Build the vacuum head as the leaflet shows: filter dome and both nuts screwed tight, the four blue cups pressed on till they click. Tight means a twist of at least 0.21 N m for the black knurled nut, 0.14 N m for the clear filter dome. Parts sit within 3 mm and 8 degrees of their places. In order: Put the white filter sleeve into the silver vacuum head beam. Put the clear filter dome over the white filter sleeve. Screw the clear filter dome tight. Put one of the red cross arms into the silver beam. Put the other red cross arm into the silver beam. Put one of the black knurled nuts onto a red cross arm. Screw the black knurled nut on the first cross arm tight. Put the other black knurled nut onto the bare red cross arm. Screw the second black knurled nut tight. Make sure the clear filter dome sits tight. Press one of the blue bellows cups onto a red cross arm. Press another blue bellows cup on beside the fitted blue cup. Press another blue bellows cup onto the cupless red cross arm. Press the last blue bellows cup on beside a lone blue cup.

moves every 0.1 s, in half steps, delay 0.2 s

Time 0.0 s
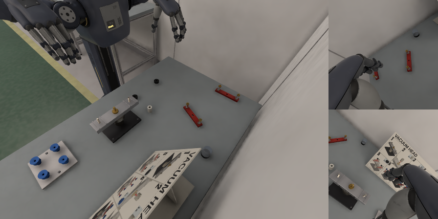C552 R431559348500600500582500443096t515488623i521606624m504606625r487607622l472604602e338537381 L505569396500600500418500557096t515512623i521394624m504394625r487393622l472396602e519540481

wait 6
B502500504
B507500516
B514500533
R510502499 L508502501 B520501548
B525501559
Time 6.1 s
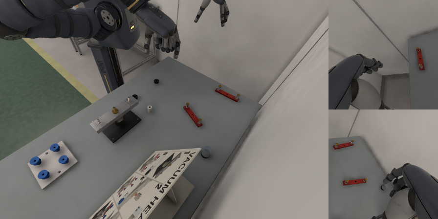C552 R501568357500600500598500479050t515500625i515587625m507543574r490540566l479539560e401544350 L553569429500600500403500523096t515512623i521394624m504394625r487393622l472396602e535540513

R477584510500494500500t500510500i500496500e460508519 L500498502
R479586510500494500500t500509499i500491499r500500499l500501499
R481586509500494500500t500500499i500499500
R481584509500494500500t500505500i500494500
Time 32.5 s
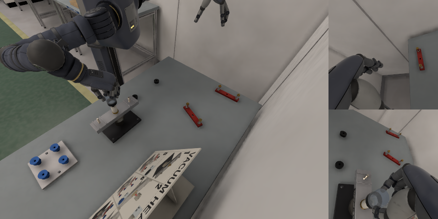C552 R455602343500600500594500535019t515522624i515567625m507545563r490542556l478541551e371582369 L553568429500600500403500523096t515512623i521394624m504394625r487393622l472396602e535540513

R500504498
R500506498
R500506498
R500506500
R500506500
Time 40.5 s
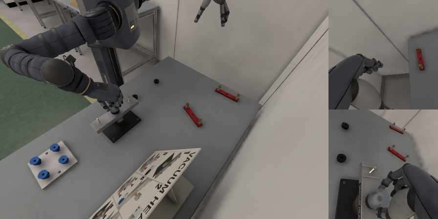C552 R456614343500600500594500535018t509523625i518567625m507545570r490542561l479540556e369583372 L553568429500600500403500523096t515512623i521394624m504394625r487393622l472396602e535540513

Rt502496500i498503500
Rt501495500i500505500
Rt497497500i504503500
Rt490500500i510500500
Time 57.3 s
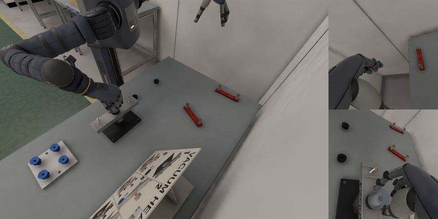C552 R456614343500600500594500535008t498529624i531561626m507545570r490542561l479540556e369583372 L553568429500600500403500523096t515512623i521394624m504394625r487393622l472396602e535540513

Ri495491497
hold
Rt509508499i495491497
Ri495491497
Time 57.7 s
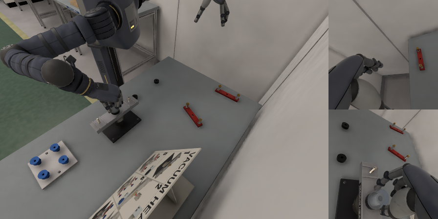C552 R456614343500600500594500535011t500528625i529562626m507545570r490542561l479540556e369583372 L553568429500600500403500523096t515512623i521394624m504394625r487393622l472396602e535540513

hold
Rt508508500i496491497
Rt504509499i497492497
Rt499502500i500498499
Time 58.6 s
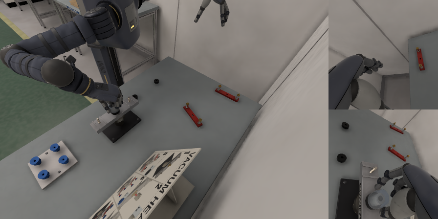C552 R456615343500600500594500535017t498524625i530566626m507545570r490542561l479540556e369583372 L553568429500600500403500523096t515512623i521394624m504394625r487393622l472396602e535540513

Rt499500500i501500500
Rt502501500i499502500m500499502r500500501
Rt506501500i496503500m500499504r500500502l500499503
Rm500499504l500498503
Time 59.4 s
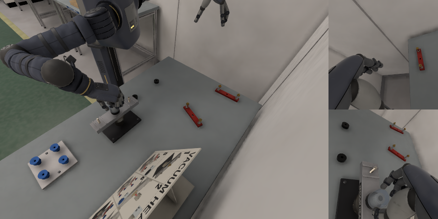C552 R456615343500600500594500535024t515520625i516574626m507544574r490542564l479539559e369583372 L553568429500600500403500523096t515512623i521394624m504394625r487393622l472396602e535540513

Rt500501499i499494500
Ri500494500
Rt501506499i501497499
Rt501512498i501494498m500500499r500501498l500500499
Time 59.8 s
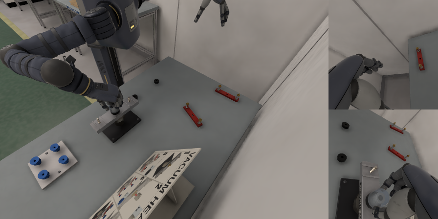C552 R456615343500600500594500535020t514521625i515568626m507544574r490540566l479539560e369583372 L553568429500600500403500523096t515512623i521394624m504394625r487393622l472396602e535540513

Rt501516497i501491497m500500497r500500497l501500497
hold
Rm500500497r500500497
Rt501513498m500500497r500500497l501500497
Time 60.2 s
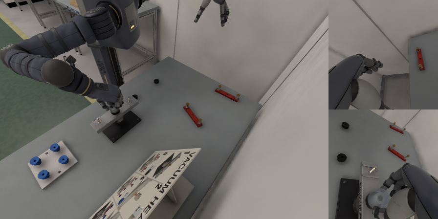C552 R456615343500600500594500535018t515522625i515567625m507544572r490540564l479539558e369583372 L553568429500600500403500523096t515512623i521394624m504394625r487393622l472396602e535540513

Rm500500497
Rm500500497r500500497
Rm500500497r500500497l500500498
hold
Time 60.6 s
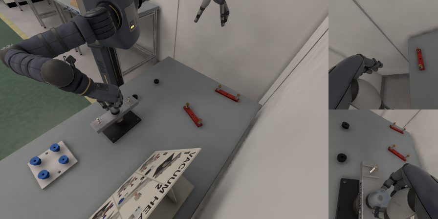C552 R456615343500600500594500535018t514522625i515567625m507544568r490540560l479539555e369583372 L553568429500600500403500523096t515512623i521394624m504394625r487393622l472396602e535540513

Rm500500497r500501498l500501498
hold
hold
Rm500501498r499501499l500501499
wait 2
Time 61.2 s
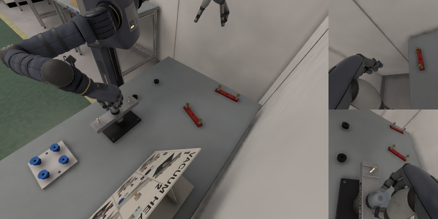C552 R456615343500600500594500535019t514522625i515567625m507545563r490541557l479541552e369583372 L553568429500600500403500523096t515512623i521394624m504394625r487393622l472396602e535540513

Rr500501499l500501499
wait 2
Rt501507499i501493499m500500501r500499501l500499501
Rt500497500i500503500m500500502r500499502l500499502
Rt499495500i501505500m500500503r500499503
Rt493497500i506504500r500500503l501500502
Rt487501500i512499500m500500502l501500502
Rt484506500i516494500m500500502r500500502
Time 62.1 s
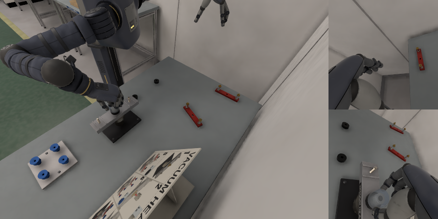C552 R456615343500600500594500535025t513518625i517571625m507545565r490541559l478541553e369583372 L553568429500600500403500523096t515512623i521394624m504394625r487393622l472396602e535540513

Rt487509500i512492500
Rt495510500i505492499m500500502r500500502l500500501
Rt504512500i497489498
Rt509513500i494488497
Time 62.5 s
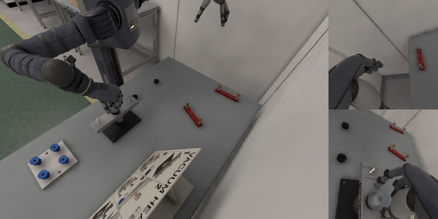C552 R456615343500600500594500535014t496525625i532564625m507545567r490541561l479541555e369583372 L553568429500600500403500523096t515512623i521394624m504394625r487393622l472396602e535540513

Rt511509500i494491498l500499501
Rt510507500
Rt510506499i493492497m500500501
Rt511507499i493492497
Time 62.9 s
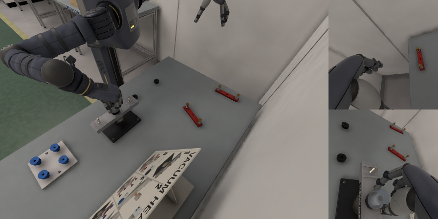C552 R456615343500600500594500535010t499529625i530562626m507545568r490541562l478540556e369583372 L553568429500600500403500523096t515512623i521394624m504394625r487393622l472396602e535540513

Rt512507499i492492497
Rt513508499i493492497r500500501
Rt513509498i493491497
Rt512511498i494491497
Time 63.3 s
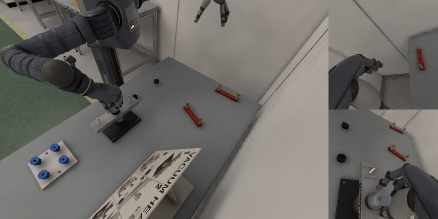C552 R456615343500600500594500535016t505524625i523565626m507545569r490541562l478540556e369583372 L553568429500600500403500523096t515512623i521394624m504394625r487393622l472396602e535540513

Rt511512497
Rt505500500i497502500
Rt503497500i498504500
Rt502496500i499505500
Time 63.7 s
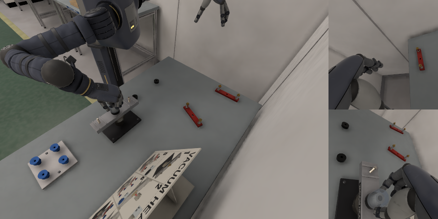C552 R456615343500600500594500535019t512522625i516567625m507545569r490541563l478540556e369583372 L553568429500600500403500523096t515512623i521394624m504394625r487393622l472396602e535540513

Rt498497500i503503500
Rt490500500i510500500
Rt484505500i515496500
Rt484508499i515493500
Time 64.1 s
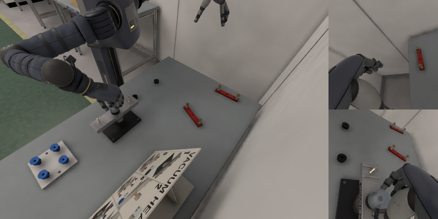C552 R456615343500600500594500535025t510518625i519571626m507545569r490541563l478540556e369583372 L553568429500600500403500523096t515512623i521394624m504394625r487393622l472396602e535540513

Rt492509499i508492499
Rt501511500i500490499
Rt508512500i494488498
Rt509512500i494489498
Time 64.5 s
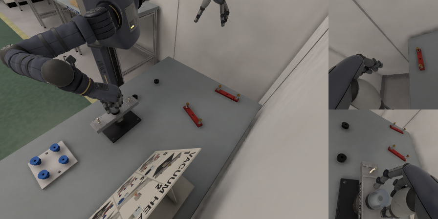C552 R456615343500600500594500535011t497527625i532562625m507545569r490541563l478540556e369583372 L553568429500600500403500523096t515512623i521394624m504394625r487393622l472396602e535540513

Rt510508500i494491497
Rt511506500i494492497
Ri493492496
Rt512507499i493492497
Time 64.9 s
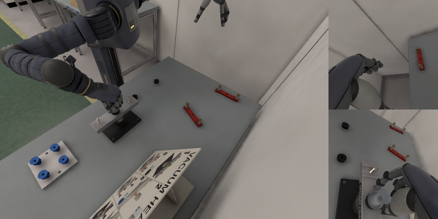C552 R456615343500600500594500535010t500528625i530562626m507545569r490541563l478540556e369583372 L553568429500600500403500523096t515512623i521394624m504394625r487393622l472396602e535540513

Rt512508498i492492497
Rt513509498i492492497
Rt513510498i493491497
Ri495490497
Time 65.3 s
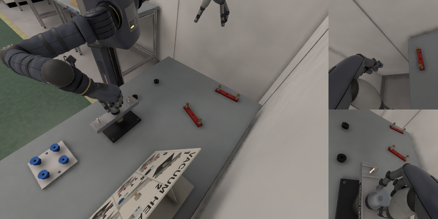C552 R456615343500600500594500535017t507523625i522565626m507545569r490541563l478540556e369583372 L553568429500600500403500523096t515512623i521394624m504394625r487393622l472396602e535540513

Rt509513497i497490497
Rt503499500i498503500
Rt501496499i499506500
Rt499497500i502505500
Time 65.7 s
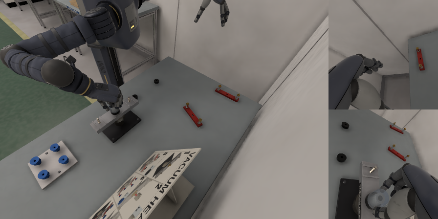C552 R456615343500600500594500535020t514521625i515567625m507545569r490541563l478540556e369583372 L553568429500600500403500523096t515512623i521394624m504394625r487393622l472396602e535540513

R500500502t493499500i507502500
Rt486503500i513497500
Rt483507500i515493500
Rt488509499i511492499
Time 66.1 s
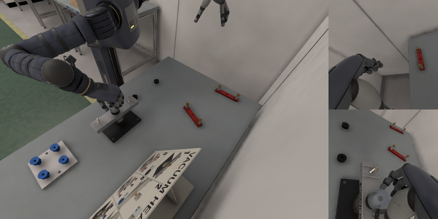C552 R456615343500600500594500535025t510518625i520571626m507545569r490541563l478540556e369583372 L553568429500600500403500523096t515512623i521394624m504394625r487393622l472396602e535540513

Rt497510500i503491499
Rt506512500i496489498
Rt509512500i493488498
Rt511508500i494491498
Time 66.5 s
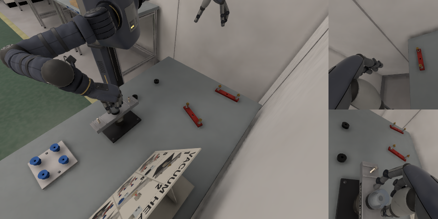C552 R456615343500600500594500535010t497528625i532561625m507545569r490541563l478540556e369583372 L553568429500600500403500523096t515512623i521394624m504394625r487393622l472396602e535540513

Ri494491497
Rt511506500i493492497
Rt511507499i493492496
Rt511508498i492492496
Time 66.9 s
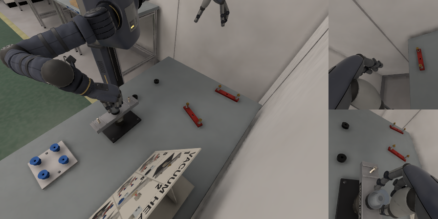C552 R456615343500600501594500535012t501527625i529563626m507545569r490541563l478540556e369583372 L553568429500600500403500523096t515512623i521394624m504394625r487393622l472396602e535540513

Rt512508498i493492497
Rt512509498i493491497
Rt511511497i494490497
Rt510512497
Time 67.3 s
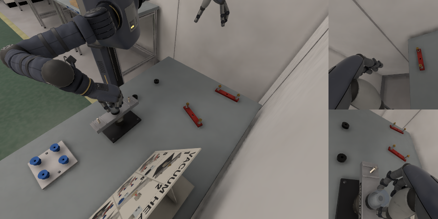C552 R456615343500600500594500535018t508523625i521566625m507545569r490541563l478540556e369583372 L553568429500600500403500523096t515512623i521394624m504394625r487393622l472396602e535540513

Rt504499500i497502500
Rt502497500i499505500
Rt500496500i500505500
Rt495498500i504503500
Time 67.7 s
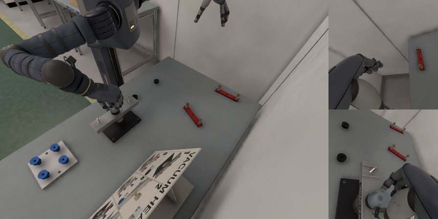C552 R456615343500600500594500535022t514520625i515569625m507545569r490541563l478540556e369583372 L553568429500600500403500523096t515512623i521394624m504394625r487393622l472396602e535540513

Rt488501500i511499500
Rt484506500i516495500
Rt485508499i514493500
Rt494509500i507492500
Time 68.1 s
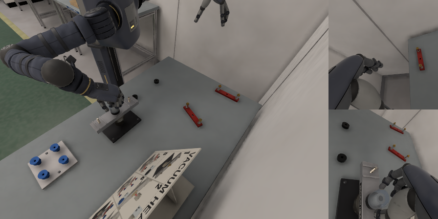C552 R456615343500600500594500535023t503520625i526570625m507545569r490541563l478540556e369583372 L553568429500600500403500523096t515512623i521394624m504394625r487393622l472396602e535540513

Rt502511500i498490499
Rt508513500i493487497
Rt511509500
Ri494491497
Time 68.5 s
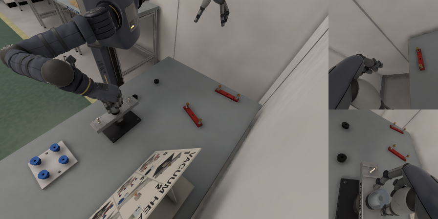C552 R456615343500600500594500535009t497529625i531561625m507545569r490541563l478540556e369583372 L553568429500600500403500523096t515512623i521394624m504394625r487393622l472396602e535540513

Rt511507500i494492497
Rt511507499i493492497
Rt512508499i492492497
Rt513508498i492492497
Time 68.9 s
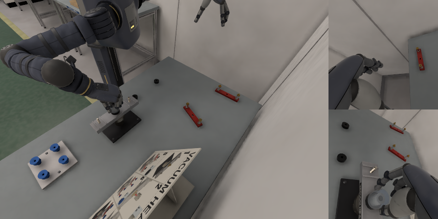C552 R456615343500600500594500535012t501527625i528563626m507545569r490541563l478540556e369583372 L553568429500600500403500523096t515512623i521394624m504394625r487393622l472396602e535540513

Rt513509498i493491497
Rt512511498i494491497
Rt510512498i495490497
Rt505500500i496501500
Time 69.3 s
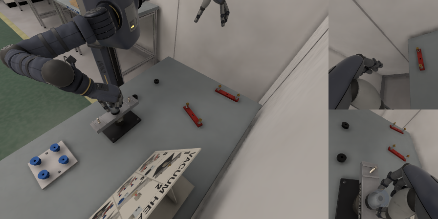C552 R456615343500600500594500535018t509522625i519566626m507545569r490541563l478540556e369583372 L553568429500600500403500523096t515512623i521394624m504394625r487393622l472396602e535540513

Rt503498500i498503500
Rt502496500i500505500
Rt499497499i503504499
Rt492500500i509501500
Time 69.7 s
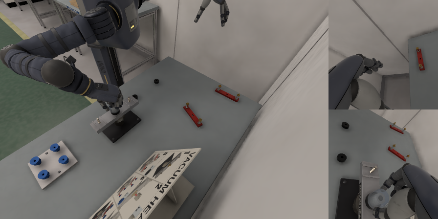C552 R456615343500600500594500535023t513520625i515569626m507545569r490541563l478540556e369583372 L553568429500600500403500523096t515512623i521394624m504394625r487393622l472396602e535540513

Rt485504500i514496500
Rt484507500i515493500
Rt490509499i509492499
Rt499510500i501491499
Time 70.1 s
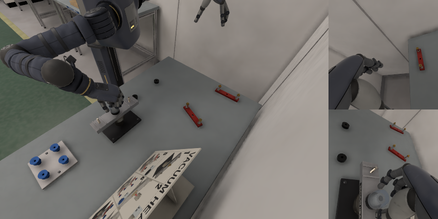C552 R456615343500600500594500535020t500521626i529568626m507545569r490541563l478540556e369583372 L553568429500600500403500523096t515512623i521394624m504394625r487393622l472396602e535540513

Rt506512500i495489498
Rt509512500i494488498
Rt510508500i494491498
Rt510507500i494492497
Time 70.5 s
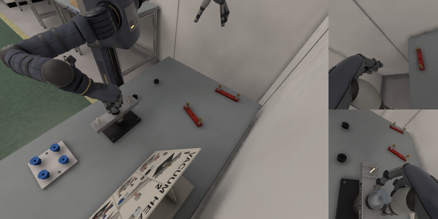C552 R456615343500600500594500535009t498529625i531561625m507545569r490541563l478540556e369583372 L553568429500600500403500523096t515512623i521394624m504394625r487393622l472396602e535540513

Rt511506500i493492497
Rt512507499i493492497
Rt512508499i492492497
Rt513509498i493492497
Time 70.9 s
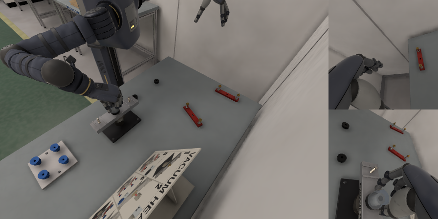C552 R456615343500600501594500535013t502526625i527563626m507545569r490541563l478540556e369583372 L553568429500600500403500523096t515512623i521394624m504394625r487393622l472396602e535540513

Rt512510498i493491497
Rt511512497i495490497
Rt509512497i496490497
Rt503499499i497503499
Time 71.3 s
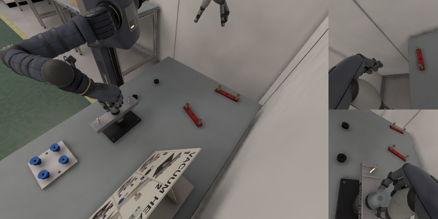C552 R456615343500600500594500535019t511522626i517566626m507545569r490541563l478540556e369583372 L553568429500600500403500523096t515512623i521394624m504394625r487393622l472396602e535540513

Rt502497500i499506500
R500500502t500497500i501505500
Rt494499500i506503500
Rt487502500i512498500
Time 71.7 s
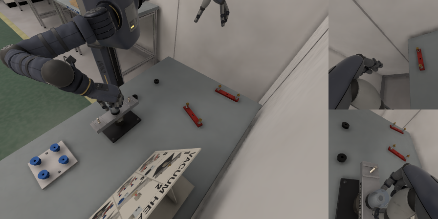C552 R456615343500600500594500535024t514519625i515571625m507545569r490541563l478540556e369583372 L553568429500600500403500523096t515512623i521394624m504394625r487393622l472396602e535540513

Rt483506500i516494500
Rt487508500i512492500
Rt496509499i505491499
Rt504512500i497489498
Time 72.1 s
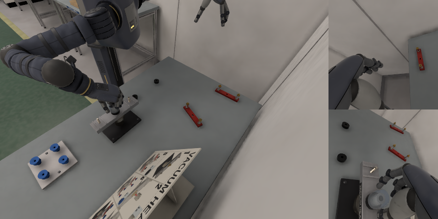C552 R456615343500600500594500535020t499521625i529568626m507545569r490541563l478540556e369583372 L553568429500600500403500523096t515512623i521394624m504394625r487393622l472396602e535540513

Rt509513500i494488498
Rt510508501i494491498
hold
Rt510507500i493492497
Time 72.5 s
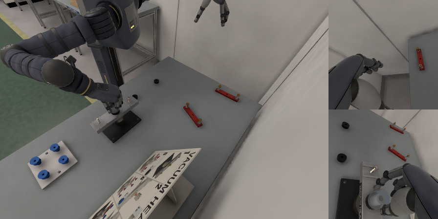C552 R456615343500600500594500535010t498529625i531561626m507545569r490541563l478540556e369583372 L553568429500600500403500523096t515512623i521394624m504394625r487393622l472396602e535540513

Rt511507499i493492497
Rt512508498i492492496
Rt512508498i492492497
Rt512509498i493491497
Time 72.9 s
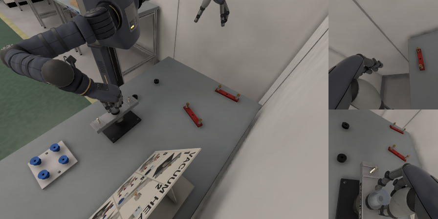C552 R456615343500600500594500535014t504525625i526564626m507545569r490541563l478540556e369583372 L553568429500600500403500523096t515512623i521394624m504394625r487393622l472396602e535540513

Rt511511498i494491497
Rt510512497i496490497
Rt504500500i496501500
Rt502497500i498504500
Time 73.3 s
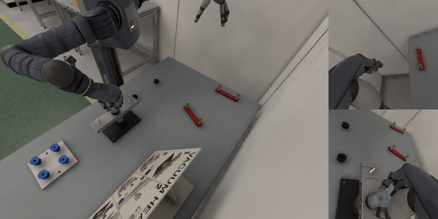C552 R456615343500600500594500535019t512522626i517566625m507545569r490541563l478540556e369583372 L553568429500600500403500523096t515512623i521394624m504394625r487393622l472396602e535540513

Rt500496500i499505500
Rt497498500i504504500
R500500500t490501500i510500500
Rt484505500i515495500
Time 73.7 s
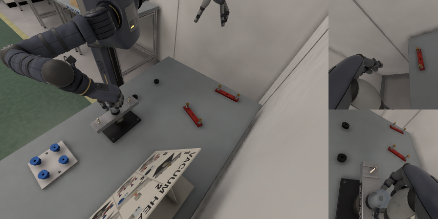C552 R456615343500600500594500535025t513518625i515571626m507545569r490541563l478540556e369583372 L553568429500600500403500523096t515512623i521394624m504394625r487393622l472396602e535540513

Rt485508499i515493500
Rt492509499i508492499
Rt501511500i500490499
Rt507512500i494488498
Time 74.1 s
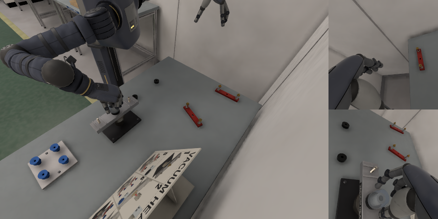C552 R456615343500600500594500535015t496525625i533565626m507545569r490541563l478540556e369583372 L553568429500600500403500523096t515512623i521394624m504394625r487393622l472396602e535540513

Rt509512499i493489497
Rt511508500i494491497
Ri494492497
Rt511506500i493492497
